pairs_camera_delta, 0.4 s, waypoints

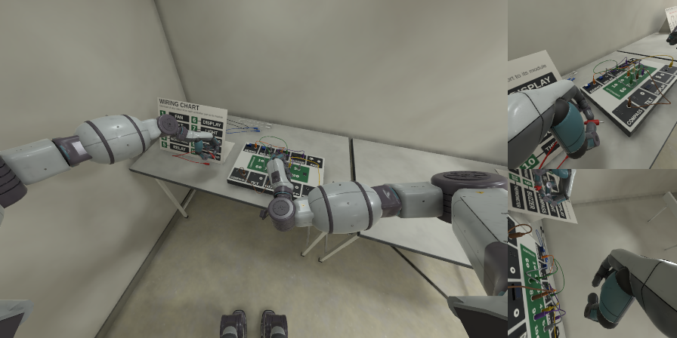R 133 -17 705, 51 -26 82, -44 -90 -2, 6, tips 24 39 133, 26 77 135, 9 54 93. L -204 -64 840, 28 77 58, -64 60 -49, 0, tips 24 -43 133, 27 -69 135, 9 -56 79. Base. Head 0 51. Camera 740, 0 -63 -78

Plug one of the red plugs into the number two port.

R: position x=+3 y=-7 z=+2 rotation rx=+10.8 ry=-4.9 rz=+5.1 grip=+1 thumb thumb_x=+0 thumb_y=+0 thumb_z=+0 index index_x=+0 index_y=+0 index_z=+0 middle middle_x=+0 middle_y=+0 middle_z=+0 | L: position x=+39 y=-8 z=-2 rotation rx=+7.2 ry=+4.3 rz=+15.1 thumb thumb_x=+0 thumb_y=-4 thumb_z=-2 index index_x=+1 index_y=+4 index_z=-2 middle middle_x=+0 middle_y=+0 middle_z=+0 | head pan=-0.1 tilt=-0.2
